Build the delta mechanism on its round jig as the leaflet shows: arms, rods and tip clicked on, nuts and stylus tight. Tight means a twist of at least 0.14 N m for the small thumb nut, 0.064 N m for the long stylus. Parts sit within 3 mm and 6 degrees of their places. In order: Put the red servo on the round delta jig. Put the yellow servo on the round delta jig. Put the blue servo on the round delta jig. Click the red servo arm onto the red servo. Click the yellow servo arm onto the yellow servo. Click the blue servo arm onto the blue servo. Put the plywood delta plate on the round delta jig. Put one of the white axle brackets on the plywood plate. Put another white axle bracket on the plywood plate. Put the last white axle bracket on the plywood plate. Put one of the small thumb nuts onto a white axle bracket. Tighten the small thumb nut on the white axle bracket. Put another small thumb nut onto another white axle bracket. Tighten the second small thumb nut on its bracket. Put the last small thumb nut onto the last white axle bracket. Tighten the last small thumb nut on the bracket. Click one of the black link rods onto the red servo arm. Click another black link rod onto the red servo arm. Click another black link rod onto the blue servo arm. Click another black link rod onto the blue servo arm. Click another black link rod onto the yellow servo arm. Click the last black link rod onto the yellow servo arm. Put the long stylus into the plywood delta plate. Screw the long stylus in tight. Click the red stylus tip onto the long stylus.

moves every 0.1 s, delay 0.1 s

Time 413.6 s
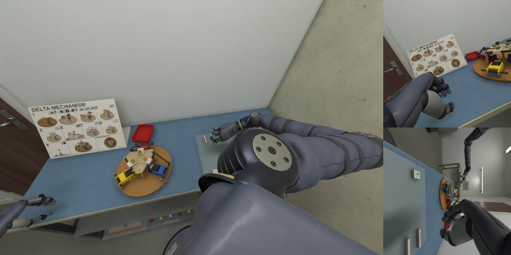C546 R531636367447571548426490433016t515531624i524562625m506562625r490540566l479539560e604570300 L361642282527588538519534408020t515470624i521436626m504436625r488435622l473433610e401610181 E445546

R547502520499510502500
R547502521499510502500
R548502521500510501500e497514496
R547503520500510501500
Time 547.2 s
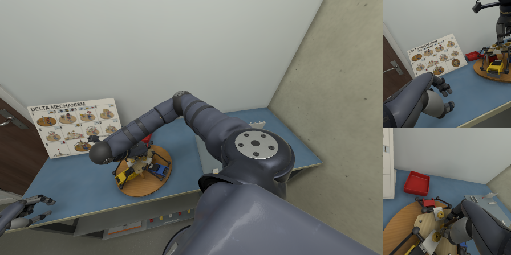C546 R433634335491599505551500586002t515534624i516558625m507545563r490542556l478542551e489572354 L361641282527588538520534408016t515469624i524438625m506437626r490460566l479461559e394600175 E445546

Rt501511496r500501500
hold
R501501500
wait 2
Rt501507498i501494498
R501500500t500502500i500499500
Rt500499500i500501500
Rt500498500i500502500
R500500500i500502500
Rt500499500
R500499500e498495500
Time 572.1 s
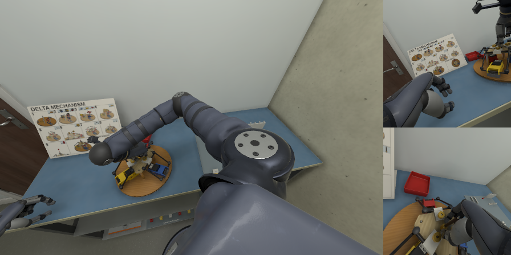C546 R433635335491599506551499586007t513531624i516562625m507545563r490543556l478542551e488573353 L361641282527588538520534408016t515469624i524438625m506437625r490460566l479461559e393599175 E445546

R500494499t501500500m500498504r500498503l501498503e500493502
R501494500499485500500t501499500i499501500m500497506r500497504l500499503e507485507
R501497501499465500500t501499500m500500505r500499505l501498505e520481513
R501499502500453500500m500500504r500499503l500499503
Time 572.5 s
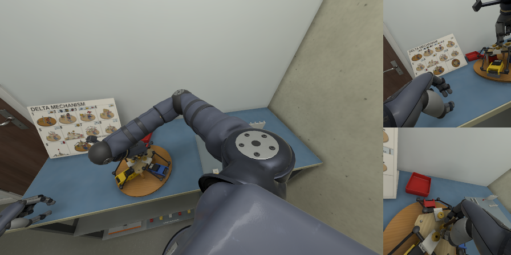C546 R433633335491599505543499590007t514531624i516563625m507543566r490541559l478540553e490570355 L361641282527588538520534408016t515469624i524438625m506437625r490460566l479461559e394599175 E445546

R501500502500450500500r500500502
R501500501500450500500m500500502r500500502l500500502
R499500501500449500500m499500502r500500502
R498499501499449500500m499500502r500500502
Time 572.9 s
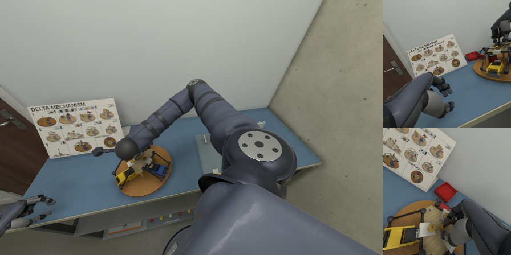C546 R433633335491600498473500596008t515530624i515563625m507543570r490541562l478539557e504563361 L361641282527588538519534408016t515469624i524438625m506437625r490460566l479461559e393599175 E445546

R499499501499450500500m500500502r500500502l500500502e545486506
R500499501499452501500m500500502r500500502
R500500501499454500500m500500502
R499500501499459500500e513484501
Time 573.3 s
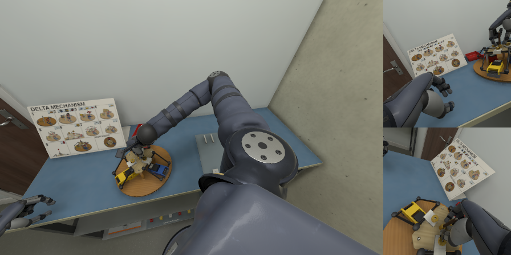C546 R433633335496600492414501552008t515530624i515563625m506543572r490541565l478539559e523557364 L361641282527588538520534408016t515469624i524438625m506437625r490460566l479461559e393599175 E445546

R499500501499468501500
R499500501499474501500m500501501
R499500501499476500500
R499500501500477500500
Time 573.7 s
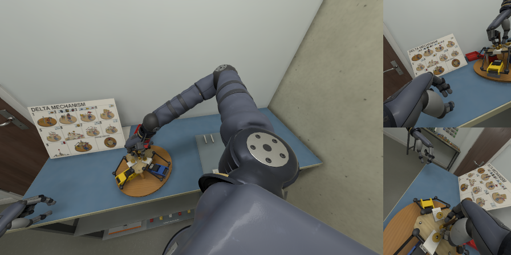C546 R433634335500600490400501502007t515531624i515563625m506543574r490541566l478540559e526552364 L361641282527588538520534408016t515469624i524438625m506437625r490460566l479461559e394600175 E445546

R499500501500477500500e495502500
R499500500500476500500e500516501
R499500500500475500500e500523500
R500500500500474500500e496525500 Le500502499
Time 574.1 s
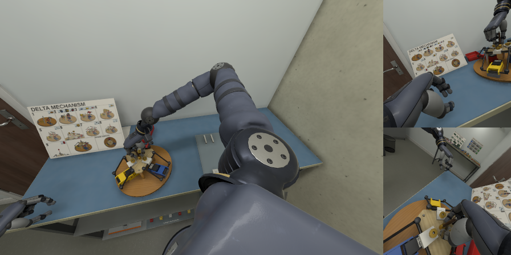C546 R433633335504600491405501468008t515530624i515563625m506544574r490541566l478540559e524552364 L361641282527588538520534408016t515469624i524438625m506437625r490460566l479461559e394600175 E445546

R500499499500466500500
R499499499499456500500
R498500498499451500500
R499501498500452500500
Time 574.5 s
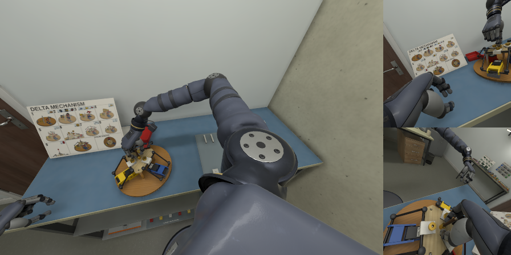C546 R432632335508599494433501426008t515530624i515563625m506544574r490541566l478540559e517561363 L360640282527588538520534408016t515469624i524438625m506437625r490460566l479461559e393599175 E445546

R500504499500468500500
R500507500
hold
R501502501
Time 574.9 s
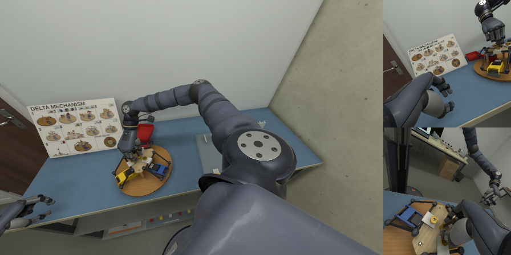C546 R433634335510599497474500404008t515531624i515563625m506544574r490541566l478540559e506565361 L361641282527588538520534408016t515469624i524438625m506437626r490460566l479461559e394599175 E445546

hold
hold
Rt499499501
hold
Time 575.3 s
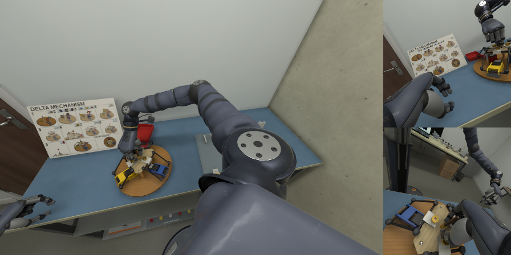C546 R432634335510599497473500404008t516531624i515563625m506544574r490541566l478540559e506565361 L361640282527588538520534408016t515469624i524438625m506437625r490460566l479461559e393599175 E445546

R500501500t499504500i500496500
R500502500t499506500
R500503500i501495500
Rt500503500
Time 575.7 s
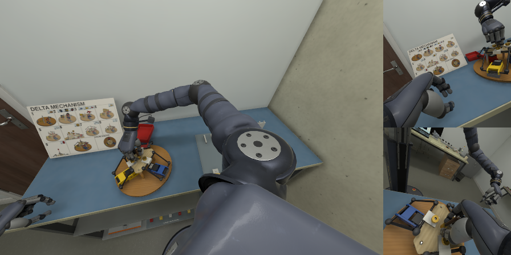C546 R432635335510599497473500404003t515534625i515561625m506544574r490541566l478540559e506565361 L361640282527588538520534408016t515469624i524438625m506437626r490460566l479461559e393599175 E445546

R500501500500509500500t501506498i501494498m500500499
R501501501501529500500t502512495i502488495m500500497r500500497l501500498e525493506
R501501501501544500500t502518493i503484494
R502500501500550501500m500500497l501501497
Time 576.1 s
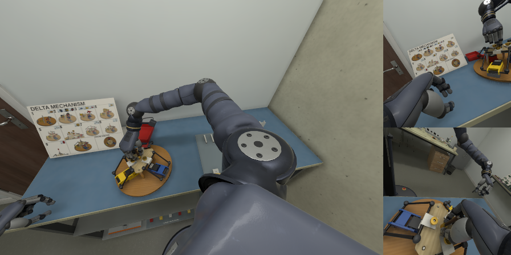C546 R433635335510599496447502415001t515535624i516559625m506544573r490541564l479540558e511564362 L361640282527588538520534408016t515469624i524438625m506437625r490460566l479461559e394599175 E445546

R501500502500547501500m500500497r500500497e530483503
R500500502500537500500t506516494i501485494m500500497l500500498
R500501501500530500500t507515495m500500497r500500497l500500498
R500501501500528500500
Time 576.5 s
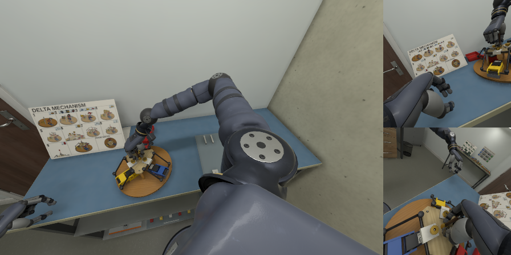C546 R433637335505599491408501461000t512536624i518558625m506544569r490540561l479540556e523560364 L361642282527588538520534408016t515469624i524438625m506437625r490460566l479461559e394600176 E445546

R501500500500528500500t507516494m500500497r500500497l500501498e509499500
R501500500500528500500
R501500500500529500500
R501500500500531500500m500500497r499501498l500501498
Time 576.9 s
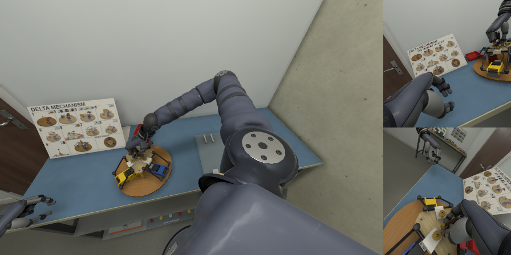C546 R433636335501599490400501502001t514536624i517559625m506544566r491540558l478541553e527558364 L361641282527588538520534408016t515469624i524438625m506437625r490460566l479461559e394600175 E445546

R501500500501537500500
R500500500501543500500
R500500499501547500500m500501499r500501499l500500499e473517498
R500500499501550500500
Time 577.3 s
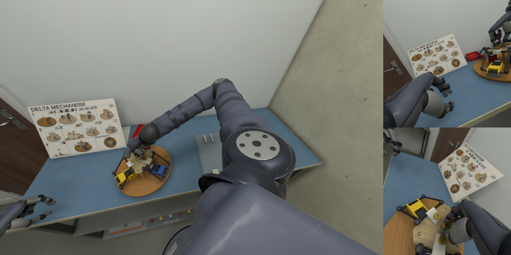C546 R433636335495599491417501556000t514536624i517558625m506544563r490541557l478542552e526564363 L361641282527588538520534408016t515469624i524438625m506437625r490460566l479461559e393600175 E445546

R500500500501551500500e456519493
R500500499501551500500
R500500499501552500500t507517494r500501500e452518486
R500500499500552499500
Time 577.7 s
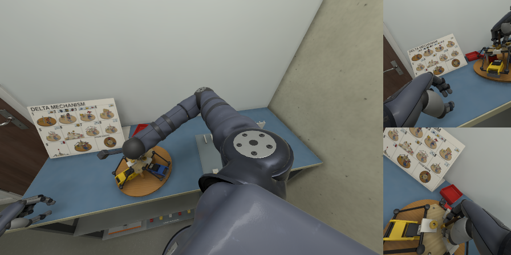C546 R433636335489599498477500597001t512536623i517558625m506545563r490542556l478542551e509572361 L361641282527588538520534408016t515469624i524438625m506437625r490460566l479461559e393600175 E445546

R501501500500552499500t512517494e459516482
R501500499500549499500e461500485
R501499499500532498500e473491491
R501499500500513498500t514517494i500487495
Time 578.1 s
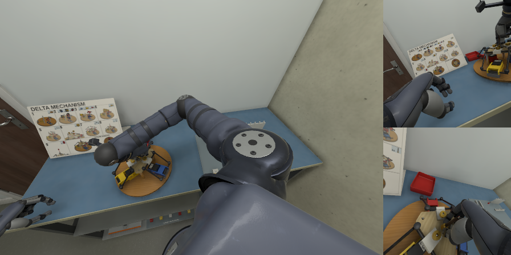C546 R433636335490599505546500589000t510536623i518557625m506545563r490543556l478542551e492577354 L361641282527588538520534408016t515469624i524438625m506437625r490460566l479461559e394600175 E445546

R501499500
hold
Rt511514496i502490497
Rt502505499i500496499
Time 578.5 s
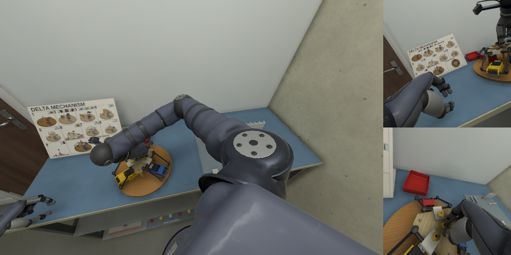C546 R433636335492599506551499586000t513536623i516557624m507545563r490543556l478542551e489576353 L360641282527588538519534408016t515469624i524438625m506437625r490460566l479461559e393600176 E445546

Rt497499500i500501500e498493501
Rt498498500i500502500
Rt500497500i500502500
Ri500502500
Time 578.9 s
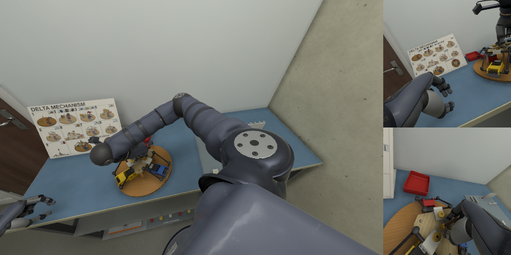C546 R433636335491599506551499586003t509534624i516559625m507545563r490543556l478542551e489574353 L361641282527588538520534408016t515469624i524438625m506437625r490460566l479461559e393600175 E445546

hold
Ri500500499
R500499500
R500495500
R500491500500497500500e500489503
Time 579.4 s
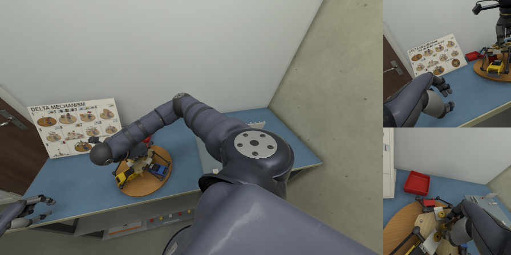C546 R433636335492599506551499586005t510532624i516560624m507545563r490543556l478542551e489574353 L361641282527588538520534408016t515469624i524438625m506437625r490460566l479461559e394600175 E445546

R500493500500479500500i500500501e509481509
R501497501500459500500t502499500i500502501m500500503r500499504l500500502e523481514
R502499501500448500500t503499501i499502501m500499507l501498505
R501500501499446500500t503498501m500499504r500497504l500499503
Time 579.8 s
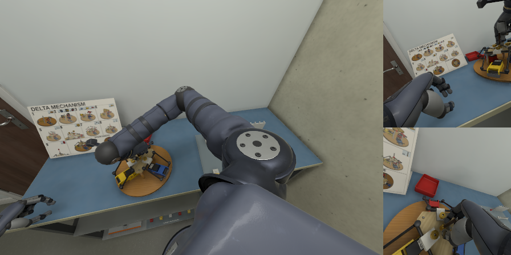C546 R433633335490599503522499597006t511532624i516561625m507545563r490542557l478542551e494567357 L361641282527588538520534408016t515469624i524438625m506437625r490460566l479461559e394600176 E445546

R500500501499445500500t502499500i499501500m500499506r500499505l501498505
R499500501500445500500t502499500i500501500m500500505r500499505
R499499501500445500500m500500505l501499504e551485508
R500500501499446500500r500500502
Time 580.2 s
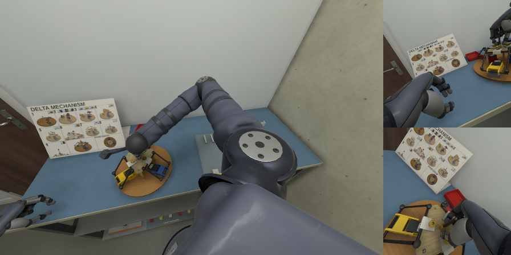C546 R433633335492600495444500583008t514531624i515563625m507543571r490540563l479539557e513562363 L361641282527588538520534408016t515469624i524438625m506437625r490460566l479461559e393600175 E445546

R500499501499452501500m500500502r500500501e531483502
R500500501499460501500r500500501
R499500501499464500500
R498500501499469500500
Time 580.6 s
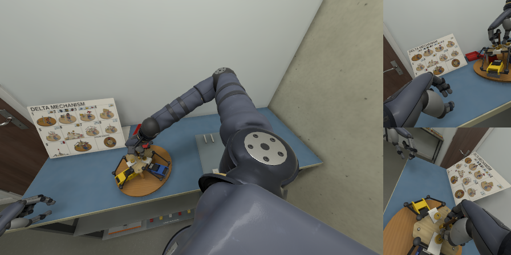C546 R433633335498600491403501526007t516532624i515563625m507544574r490540565l479539559e526554364 L361641282527588538520534408016t515469624i524438625m506437625r490460566l479461559e393599175 E445546

R499500501499474500500
R499500501499476500500
R499499501500476501500e495505500
R499501500500479501500
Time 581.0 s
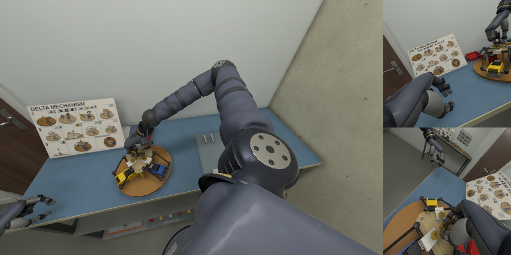C546 R433633335503599490401501484008t515530624i515563625m507544574r490540566l479539559e524549364 L361641282527588538520534408016t515469624i524438625m506437625r490460566l479461559e393599175 E445546

R500505500500488500500
R500506500
R500504499
R500501499
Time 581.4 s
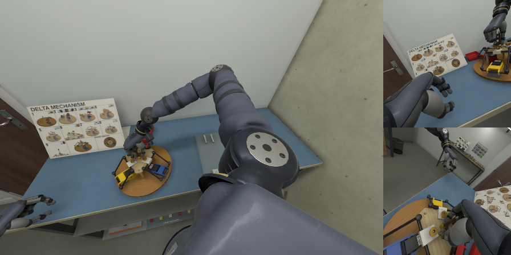C546 R433635335504600491406501465008t515530624i515563625m507544574r490540566l479539559e523553364 L361641282527588538520534408016t515469624i524438625m506437625r490460566l479461559e394600175 E445546

hold
hold
R500501500499500500500t500505500i500496500
R501501499498500501500
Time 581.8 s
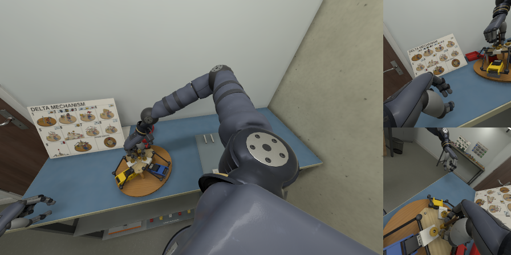C546 R433635335504600491406501465008t515530624i515563625m507544574r490540566l479539559e523553364 L361641282527588538520534408016t515469624i524438625m506437625r490460566l479461559e394600175 E445546

R501501499i500496500
Rt500499500i501495500
Rt501505498i501494498m500500499
Rt501512496i502488496m500500497r500500497l500500498
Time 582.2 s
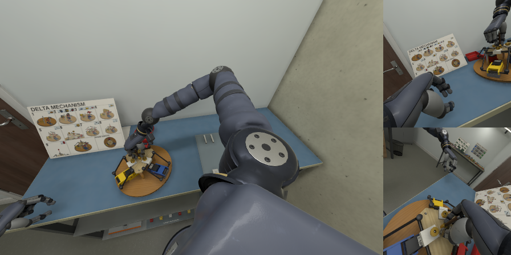C546 R433635335503599489406499465004t515533624i516559626m507544574r490540566l479539559e523554364 L361641282527588538520534408016t515469624i524438625m506437626r490460566l479461559e393600175 E445546

Rt502519493i503484493
R500500500500501500500t502518494m500500497r500500497l501500497
R501500500501510499500m500500497r500500497l501501497
R501500500501520499500m500500497r500500497e505495500 Le500500500
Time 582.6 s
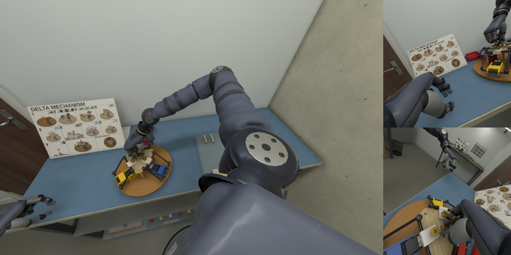C546 R433636335503599489405500468001t515535624i517558625m507544571r490540563l479539557e523554364 L361641282527588538520534408016t515469624i524438625m506437625r490460566l479461559e393600175 E445546

R501500499500524500500i502484494m500500497r500500497l500500498e510506501
R501500499499525500500m500500497r500500497l500500498e513516500 Le500500500
R501501500500529500500e513524499
R501501501500535500500t507516495m500500497r500501497l500501498e509533497
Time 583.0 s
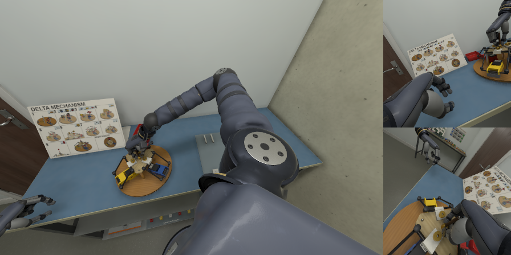C546 R433635335500599489400501503000t511536623i516558625m507544567r490540559l479540554e527555364 L361641282527588538520534408016t515469624i524438625m506437625r490460566l479461559e393600175 E445546

R501500501500539500500e503535496
R502500501501545500500t509516495m500500497l500501498
R502500501501551500500
R501500501500537500500t513515495m500501498r499501499l500501499
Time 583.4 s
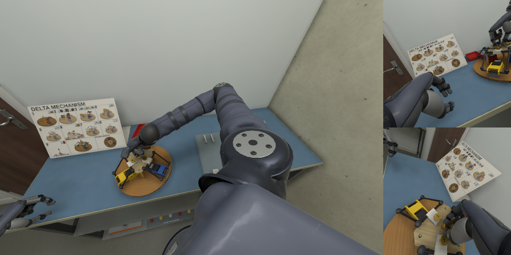C546 R433635335494599491420500560000t509537623i517558625m507544564r490541557l478541552e527568363 L361641282527588538520534408016t515469624i524438625m506437626r490460566l479461559e394600175 E445546

R501500500500515500500
hold
Rt514516495r500502499
Rt511513496i501488496r500501500
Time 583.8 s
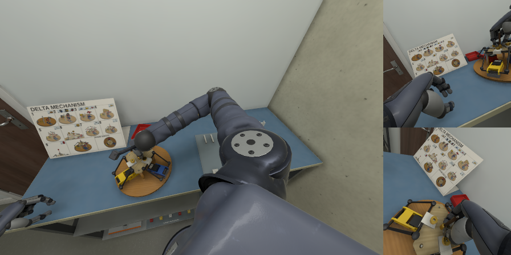C546 R433635335491599493436500577000t510537623i517557625m507545563r490542556l478542551e521573362 L361641281527588538520534408016t515469624i524438625m506437625r490460566l479461559e393599175 E445546

R500500498500501499500t505506498i500495498
Rt499500500i500501500r500499500
R500500499500500500500t500498500i501501500r500499500
Rt500496500i500502500
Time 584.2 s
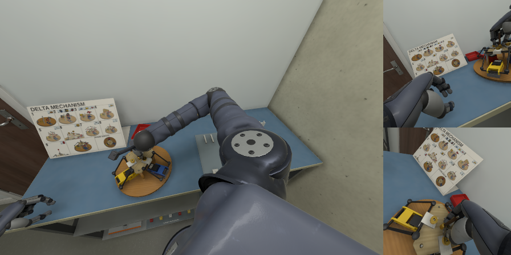C546 R433635335492599493437500578000t509537623i516559625m507545563r490542556l478542551e521573362 L361641282527588538520534408016t515469624i524438625m506437625r490460566l479461559e393599175 E445546

R500500499i500502500
hold
Rt501496501
Rt501495501
hold
R501499498t501494501
R501497498
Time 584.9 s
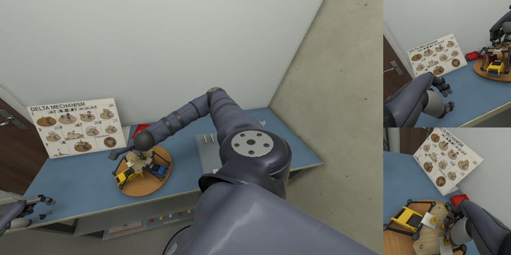C546 R433635335492599493437500577003t509535622i517561625m507545563r490542556l478542551e521573362 L361641282527588538520534408016t515469624i524438625m506437626r490460566l479461559e394599175 E445546

R501494498t502494502
R501491498t502493502
R501490498
R501493500
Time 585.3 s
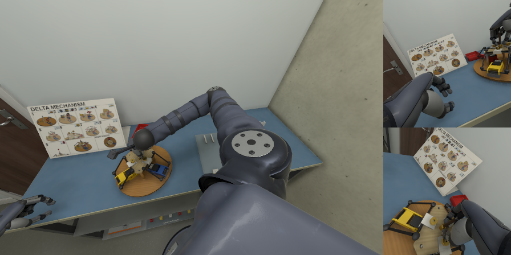C546 R433633335492599493436500577007t511531624i517561625m507545563r490542556l478542551e521572362 L361641282527588538520534408016t515469624i524438625m506437625r490460566l479461559e394600175 E445546

R500498501t499499500
Rt500502500m500499503r500499502l500499502
Rt502502500i499501500m500499506r500499504l501498503
Rt503501500i499502500m500500505l501498505
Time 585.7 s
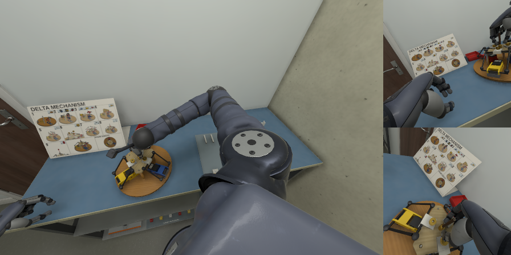C546 R433632335492599493437500577008t511530624i517561625m507544564r490541557l478541552e521572362 L361641282527588538520534408016t515469624i524438625m506437625r490460566l479461559e394599175 E445546

R500502500t503500500m500500503r500499506l500499503
R499505500t502500500m499498504
R499506500t502500500m499498504r500500504l500500502
R500506500m500499504r500500502
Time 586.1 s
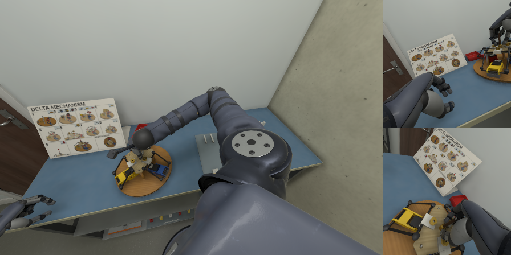C546 R433633335492599493437500577008t514530624i516563625m506543570r490540563l478540556e521572362 L361641282527588538520534408016t515469624i524438625m506437625r490460566l479461559e393600175 E445546

Rm500500502r500500502
Rm500501502l500500502
R500500500
hold
Rt500502500i500498500m500501501l501500501
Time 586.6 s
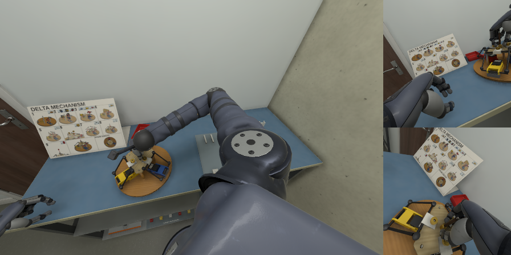C546 R433635335492599493437500577008t515530624i516563625m506543573r490540566l478539559e521573362 L361641282527588538520534408016t515469624i524438625m506437625r490460566l479461559e393600175 E445546

R500501500500500499500t500504500i500496500
R500502499t500504500
R500502499t500502500i500496500
Rt500499500i500496500
Rt500503499i500497499
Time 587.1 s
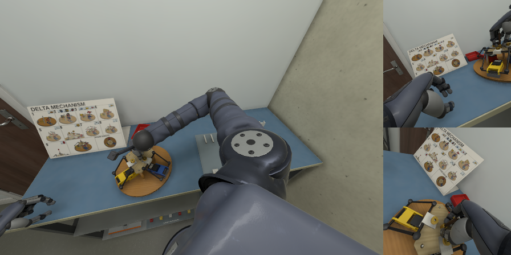C546 R433635335492599493437501577004t515533624i516560625m506544574r490540566l479539559e520573362 L361641282527588538520534408016t515469624i524438625m506437626r490460566l479461559e393600175 E445546

Rt501511497i502491497m500500498r500501498l500500499
Rt502518494i503485494m500500497r500500497l500500497
R501500500501501500500t502520493i503483493
R501500500501516500500i503483493m500500497r500500497
R500500499500535500500m500500497r500500497l501501498
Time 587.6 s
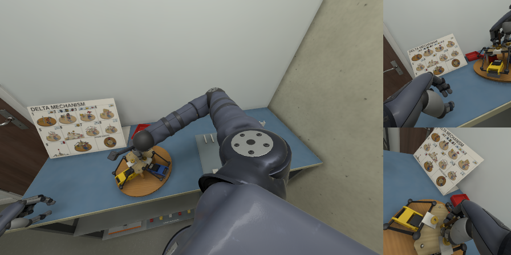C546 R433635335492599493437500578001t515535624i516558625m506544572r490540563l479539557e520573362 L361641282527588538520534408016t515469624i524438625m506437625r490460566l479461559e393599175 E445546

R500500499500546500500m500500497l501501498e457518488
R500500499500548500500t505518494i501483493m500500497r500500497l501501498
R501500499501548499500m500500497l500500498e456511484
R501500498500547499500t509518494m500500497r500501497l500500498e456495487
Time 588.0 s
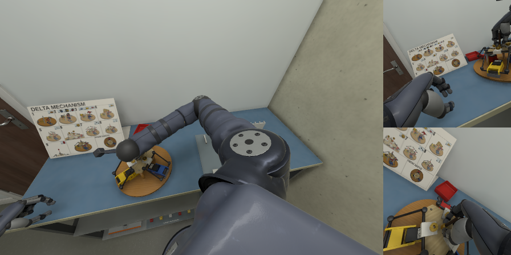C546 R433635335489599499492501600000t511536623i518557625m506544568r490540560l479540555e505581357 L361641282527588538520534408016t515469624i524438625m506437626r490460566l479461559e394599175 E445546

R501500499501532499500e469488493
R501500499501513499500t513517494m500500497l500501498
R502500499500503499500
Rt514517494m500501498r499501499
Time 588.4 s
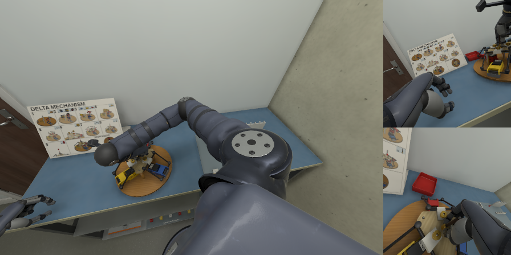C546 R433635335491599505538499593000t508536623i517557625m506544565r490541558l479541552e493578354 L361641282527588538520534408016t515469624i524438625m506437625r490460566l479461559e394599175 E445546

Rt513515496i502486495
Rt505506499i500494498r500500499
Rt499500500i500501500m500499501r501499501
Rt499498500i499502500
Rt501497500i500503500
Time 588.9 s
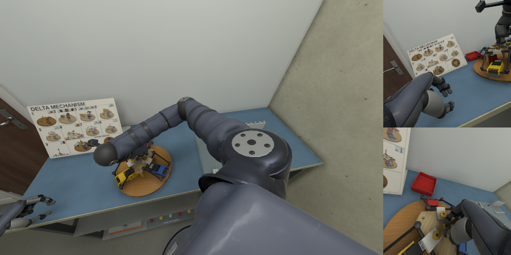C546 R433635335491599505538499592001t508536623i517558625m507545563r490541557l478541551e493578353 L361641282527588538520534408016t515469624i524438625m506437625r490460566l479461559e394599175 E445546

Rt501497500
hold
hold
Rt503499501i499501500m500500504r499500503l500499501
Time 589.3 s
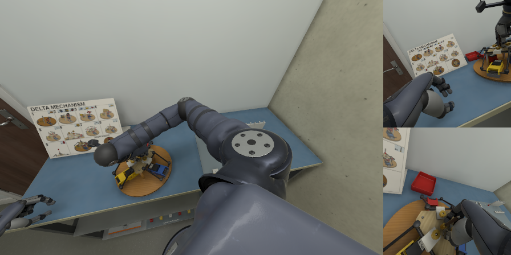C546 R433635335491600504538499592005t508533623i517561625m507544564r491540558l479541551e493579354 L361641282527588538520534408016t515469624i524438625m506437625r490460566l479461559e393599175 E445546

R500499500t505498501r499500504l500498505e499496501
Rt505498501i499502500r500499504l500499504e499493502
R500497500t504499500m500498504r500498503l500499503
R500494500m500498504r500500502l500500502e498490502
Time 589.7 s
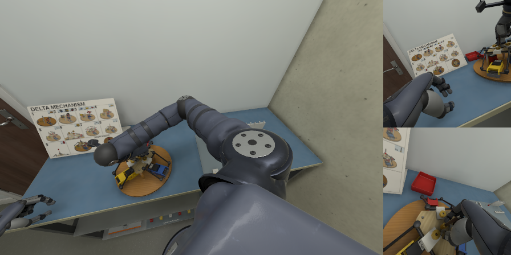C546 R433635335491600504538500592007t513531624i516563625m507544568r490540562l478540555e492577354 L361641282527588538520534408016t515469624i524438625m506437625r490460566l479461559e393599175 E445546

R500492500m500499504r500500502e498487503
R500492500l500500502e498489502
R500494500r500500502e499494501
Rm500501501l500500502e500496501
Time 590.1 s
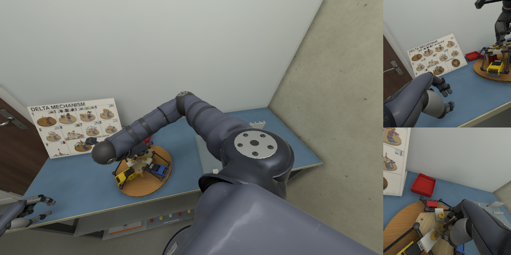C546 R433632335491599504538499592007t514531624i516563625m507542572r490539564l478539557e491573355 L361641282527588538520534408016t515469624i524438625m506437625r490460566l479461559e394600175 E445546

Rm500501501r500501502l501500502
Rm500501501
Rm499501501
R500493500e499491502
R500484500e497481503
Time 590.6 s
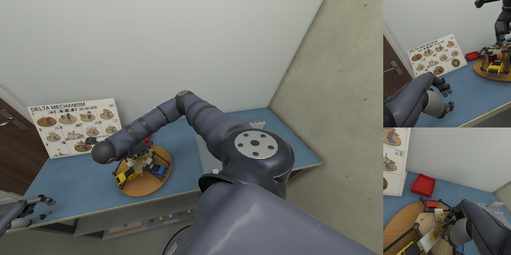C546 R433632335491600504538499592008t514531624i516563625m507543573r490540566l479539560e491572355 L361641282527588538520534408016t515469624i524438625m506437625r490460566l479461559e394600175 E445546

R500474500m500500501e497471504
R500468500e498465504
R500470500e499466503
R500478499e498473501
